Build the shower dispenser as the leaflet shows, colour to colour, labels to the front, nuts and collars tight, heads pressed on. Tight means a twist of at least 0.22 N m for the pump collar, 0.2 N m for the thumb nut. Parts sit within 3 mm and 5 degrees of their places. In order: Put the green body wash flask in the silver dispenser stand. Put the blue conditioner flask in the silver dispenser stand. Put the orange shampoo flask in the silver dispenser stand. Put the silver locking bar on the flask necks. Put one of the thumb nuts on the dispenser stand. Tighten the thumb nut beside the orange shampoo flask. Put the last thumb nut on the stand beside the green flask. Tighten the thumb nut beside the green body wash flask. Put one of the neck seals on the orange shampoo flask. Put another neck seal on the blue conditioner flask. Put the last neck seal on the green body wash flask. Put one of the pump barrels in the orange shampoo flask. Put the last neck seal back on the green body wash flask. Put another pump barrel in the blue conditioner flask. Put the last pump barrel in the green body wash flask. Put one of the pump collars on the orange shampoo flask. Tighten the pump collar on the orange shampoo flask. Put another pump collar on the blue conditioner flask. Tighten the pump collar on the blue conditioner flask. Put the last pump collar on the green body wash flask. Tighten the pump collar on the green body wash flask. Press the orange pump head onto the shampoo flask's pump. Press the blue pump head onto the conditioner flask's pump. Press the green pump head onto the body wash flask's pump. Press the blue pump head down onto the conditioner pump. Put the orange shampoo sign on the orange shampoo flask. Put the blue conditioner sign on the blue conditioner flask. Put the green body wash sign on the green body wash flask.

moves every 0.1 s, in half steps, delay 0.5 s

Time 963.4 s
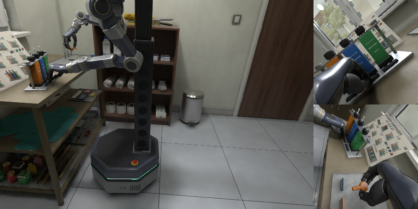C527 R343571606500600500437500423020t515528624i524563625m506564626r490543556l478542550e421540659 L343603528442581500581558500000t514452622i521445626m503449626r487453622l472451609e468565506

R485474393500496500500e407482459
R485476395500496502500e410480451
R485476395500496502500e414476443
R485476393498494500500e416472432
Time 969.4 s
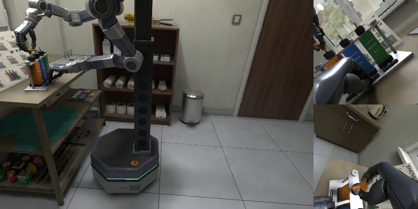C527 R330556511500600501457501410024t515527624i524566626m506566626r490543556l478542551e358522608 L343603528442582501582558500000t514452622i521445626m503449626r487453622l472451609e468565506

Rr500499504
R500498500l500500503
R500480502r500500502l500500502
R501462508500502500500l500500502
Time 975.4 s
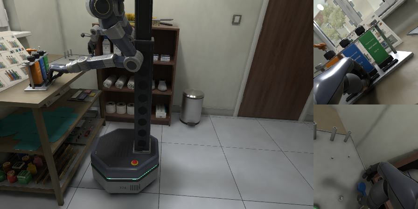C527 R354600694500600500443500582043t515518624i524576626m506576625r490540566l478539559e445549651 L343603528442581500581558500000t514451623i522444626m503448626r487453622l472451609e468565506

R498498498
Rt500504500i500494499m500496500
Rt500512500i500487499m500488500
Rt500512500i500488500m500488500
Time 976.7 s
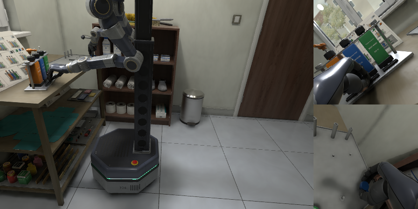C527 R354603694500600500443500582020t515530624i523564625m506566625r490540564l479539557e444550650 L343603528442581500581558500000t514451623i522444626m503449626r487453622l472451609e468565506

R497478494t501515496r500501497l500500498
R495460486t501514496i498493497m500492497l500501498
R492454463t501513496m500493497r500501498e503492508
R487454437500498500500t501513496i499494498l500501499e502498502
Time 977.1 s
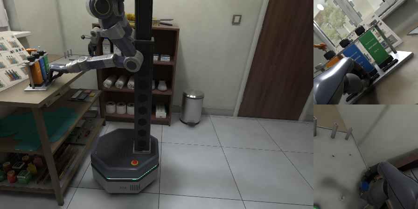C527 R354603694500600500443500582019t515530624i524564625m506566625r490540561l479539555e444550650 L343603528442581500581558500000t514451623i522444626m503449626r487453622l472451609e468565506

R485460415500496500500t501514495i499493498r499501499l500501499e498504496
R484466401500496500500t502519494i499491498m500491497e491508495
R485470397500496500500t502523492i499488497m500488496r500501499l500501499e485512494
R485472399500496498500t502526490i498487496m500487495r500501499e477512496
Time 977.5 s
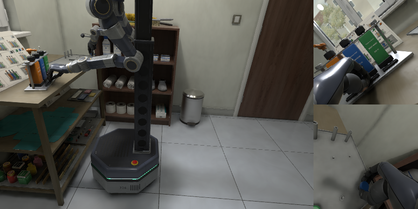C527 R353597692500600500443500582020t515530624i523564625m506566625r490541558l479540552e445549651 L343603528442581500581558500000t514451623i522444626m503449626r487453622l472451609e468565506

R481474399500496498500t502526490i498486495m500486494r500502499e466510500
R479474396500494498500t502525491i498487496m500487495e456510501
R479474394500494500500t502523492i498488496e448508499
R479472394500496500500t502522493i498489497m499488496e438508499
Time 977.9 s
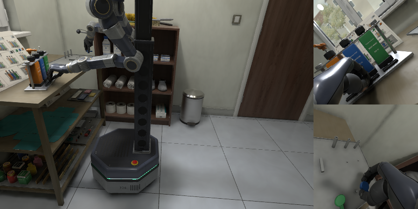C527 R350588673499600500441499581020t515530624i523564625m506566625r490541557l478541551e443550650 L343603528442581500581558500000t514451623i522444626m503448626r487453622l472451609e468565506

R481472395500496498500t502520494i498491497m499489496e429506495
R481472397498494498500t502518494m499490496e423504492
R481472397t502517495i498492497m500491496e416502487
R481472397500496500500t502515496m500491497e409500479
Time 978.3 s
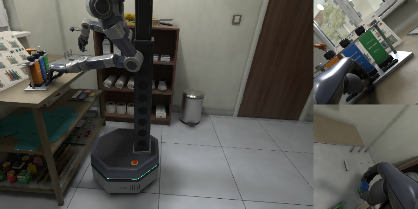C527 R346582650500600501438499578019t515530624i524563625m507566625r490543556l478542551e434553650 L343603528442581500581558500000t514451623i522444626m503449626r487453622l472451609e468565506

R479474400500494500500i499492498e407496472
R480476402500494500500t502516495e406490470
R482478409t502517495m500492497e402456488
R485478419500496500500e399410513
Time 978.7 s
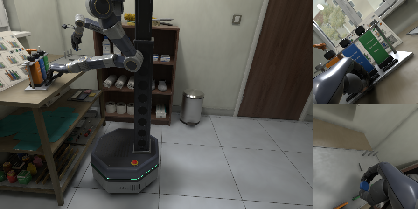C527 R342576628500600500435500576020t515530624i524563625m506566625r490543556l478542551e417554648 L343603528442581500581558500000t514451623i522444626m503448626r487453622l472451609e468565506

R488476423500496498500t501515496i498493498m500493497e396390509
R487474413500496498500t501514496e393392479
R483472399500494500500e398404450
R481472395498494500500e412418431
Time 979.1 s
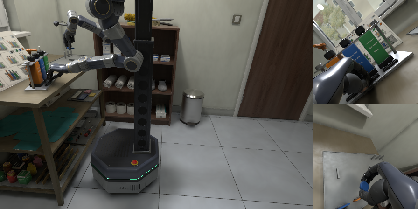C527 R338571606500600500433500574020t515529624i524563625m506565625r490543556l478542551e396549643 L343603528442581500581558500000t514451623i522444626m503449626r487453622l472451609e468565506

R481472397498496498500i499493498e426422423
R483472399500496498500e437422418
R483474399500494500500e449418413
R483476397e460418410
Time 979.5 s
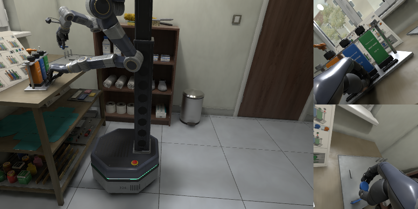C527 R335565588500600501431499572020t515529624i523563625m506565625r490543556l478542551e372526639 L343603528442581500581558500000t514451623i522444626m503449626r487453622l472451609e468565507

R485474399498496500500e474418404
R486470401498494500500e486418405
R484470405500494500500e496426408
R485472417500496500500e503446417
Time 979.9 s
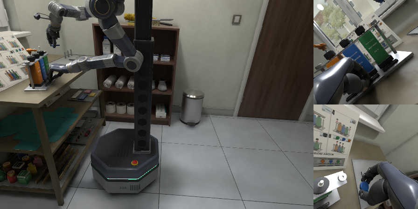C527 R331559565500600501428500570020t515529624i524563625m506565625r490543556l478542551e358508620 L343603528442581500581558500000t514451623i522444626m503449626r487453622l472451609e468565507

R489478431498496500500e504478439
R491484449498496500500e503494453
R494488464500496500500t501512497i499495498m500494498
R498494482t501510497m500495498
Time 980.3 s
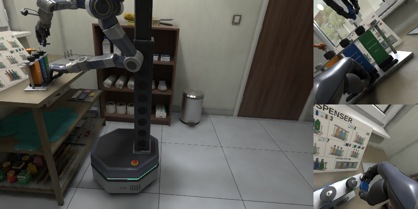C527 R328553543500600500426500567020t515529624i524563625m506565625r490543556l478542551e354491598 L343603528442581500581558500000t514451623i522444626m503449626r487453622l472451609e468565507

hold
Rt501511497
Rt501514497i499494499m500493498
Rt502516495i499493498
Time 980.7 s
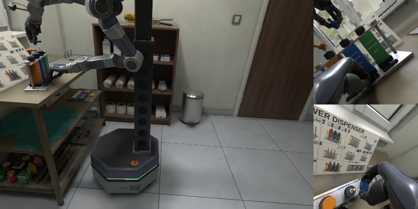C527 R326549529500600500424500565020t515529624i524563625m506565625r490543556l478542551e355488587 L343603528442581500581558500000t514451623i522444626m503449626r487453622l472451609e468565507

Rt502516496
R500502502t501514496m500492497
Rt501512497
Ri498493498m500493497
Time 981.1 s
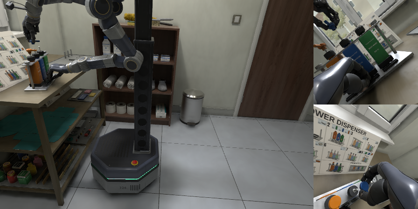C527 R325548528500600500423500564021t515529624i524563625m506565625r490543556l478542551e355488587 L343603528442581500581558500000t514451623i522444626m503449626r487453622l472451609e468565507

Rt501512497
Ri499494499m500494498
hold
R502504498
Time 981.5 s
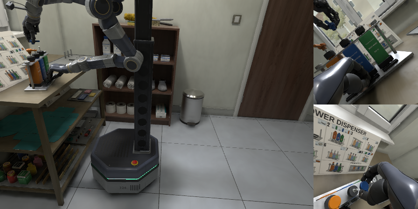C527 R326549528500600500423500564020t515530624i524564625m506566625r490543556l478542551e355488587 L343603528442581500581558500000t514451623i522444626m503449626r487453622l472451609e468565507

R504510498t501511497
R504514496t501510497i498495498
R502516496m500495498
R502516498
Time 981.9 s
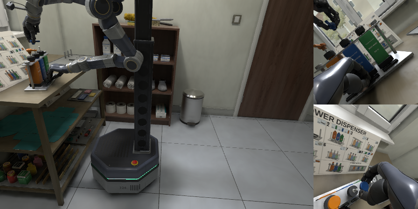C527 R325549528500600500423500564020t515529624i524564625m506566625r490543556l478542551e355488587 L343603528442581500581558500000t514451623i522444626m503449626r487453622l472451609e468565507

R500516500t502511497
R500516500t502514496i499493498m500493498
R500514498t502515496
R500510498
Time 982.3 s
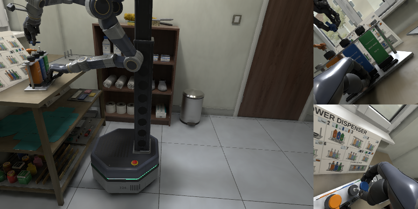C527 R326551528500600500423500564021t515529624i524563625m507566625r490543556l478542551e355489586 L343603528442581500581558500000t514451623i522444626m503449626r487453622l472451609e468565507

Rt501514496
hold
Rt501516496i499492498m500492497
Rt501519494i499490497m499490496
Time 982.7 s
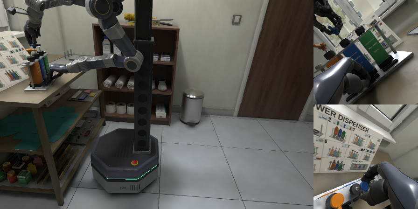C527 R326554528500600500423500564020t516529624i523564625m507565625r490543556l478542551e355491586 L343603528442581500581558500000t514451623i522444626m503449626r487453622l472451609e468565507

R500504500t503529489i498485495m499485494
R500506500t503532487i497484494m499484493
R500508500t504532486i497483494m500483493
R502512498
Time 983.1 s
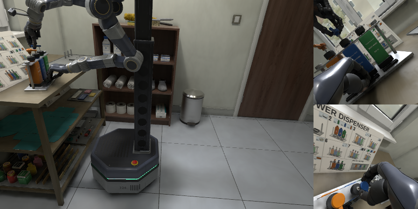C527 R326555528500600500423500564020t515529624i523564625m507566625r490543556l478542551e355492586 L343603528442581500581558500000t514451623i522444626m503449626r487453622l472451609e468565507

R502514498t503532487
R500516500500500500500t503530487i497484494m499484493
R500518500t503529488
R500518500t503528489i497486495m499485494
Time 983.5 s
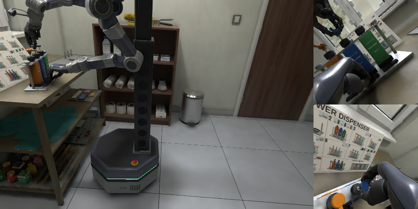C527 R326555528500600500423500564019t515530624i524563625m506565625r490543556l478542551e355492586 L343603528442581500581558500000t514451623i522444626m503449626r487453622l472451609e468565507

R500514498t503527489m499486494
Rt503527490
R500506500
R500500500
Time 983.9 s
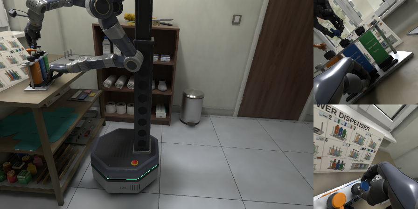C527 R326557527499600500423500564019t515530624i524563625m507565625r490543556l478542551e354493586 L343603528442581500581558500000t514451623i522444626m503448626r487453622l472451609e468565507

R500496498
R500492498m500486495e502488498
R500490500t502520494i498490497m500490497
Rt502522493i498489497m500489496
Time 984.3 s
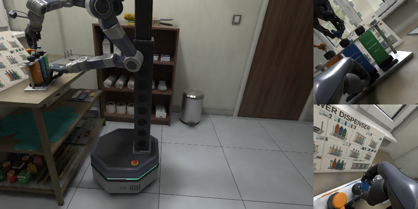C527 R326557527499600500423499564019t515530624i524563625m506565625r490543556l478542551e354493586 L343603528442581500581558500000t514451623i522444626m503448626r487453622l472451609e468565507

Rt502524492i498488496m499487495
Rt503525490i498487495m499487494
Rt502523492i498488496m500488495
Re498512502
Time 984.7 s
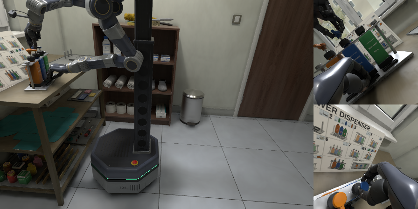C527 R326557527500600500423500564019t515530624i524563625m506565625r490543556l478542551e355492586 L343603528442581500581558500000t514451623i522444626m503449626r487453622l472451609e468565507

Re496532504
Re495548507
Re496550504
Rt501513496i499493498m500493497e500536500
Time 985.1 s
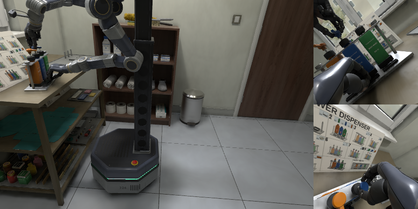C527 R326557527500600500423500564019t515530624i524563625m506565626r490543556l478542551e355492586 L343603528442582501582558500000t514451623i522444626m503449626r487453622l472451609e468565507

Rt500501500i500499500m500499500
R500496498t500499500i500501500m500501500e498490500
Rt500498500i500503500m500503500e500488500
Rt500497500i500504500m500504500
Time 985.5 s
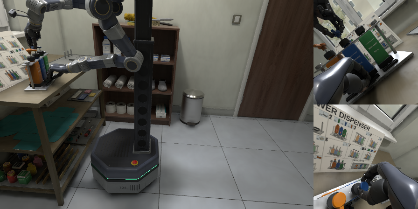C527 R326556527500600500423500564019t515530624i524563625m507565626r490543556l478542551e354501587 L343603528442582500582558500000t514452623i522444626m503449626r487453622l472451609e468565507

Rt500494500i500507500m500507500r500499502l500499501
Rt500491500i500510500m500508500r500497503l500498504
Rr500498507l501497504
Rm500503499r500500505l501499505
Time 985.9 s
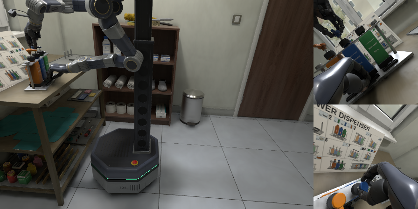C527 R326556527500600500423500564023t515527625i524564626m507567626r490543556l478542551e354502587 L343603528442581500581558500000t514451623i522444626m503449626r487453622l472451609e468565507

Rr500500503
Rr500500502l500500503
Ri499500500r500500502
R500490500r500500502l500500502
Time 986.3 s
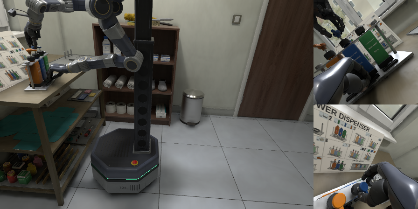C527 R326556527500600500423500564038t515520625i524573626m507575626r490541558l478540553e354502587 L343603528442581500581558500000t514451623i522444626m503449626r487453622l472451609e468565507

R502468502r500500502
R504462520500496500500
R510476553500488500500r500499501
R513498583500480500500l501500501e501492602
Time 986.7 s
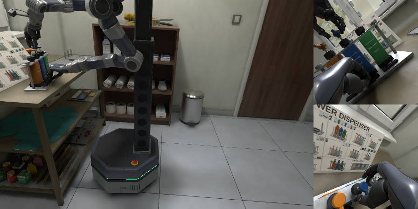C527 R326556527500600500423500564043t515518625i524576626m507576625r490541563l478539558e354502587 L343603528442581500581558500000t514451623i522444626m503449626r487453622l472451609e468565507

R516518599500472500500e511496622
R519528605500466500500e524504632
R521530604500464498500e539510639
R521530602500464498500e557508637
